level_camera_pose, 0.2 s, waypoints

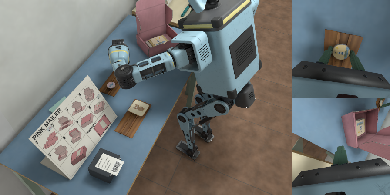R 295 1117 1656, -54 79 -30, -69 -62 -38, 0. L -164 1219 1236, 0 100 0, 89 0 -45, 55. Base. Camera 2041, 0 77 64, 100 0 0
R574779664446579470431438462000 L459805559500600500589500455055 B500500500

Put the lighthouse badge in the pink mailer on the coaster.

L459800559500600500589500454050
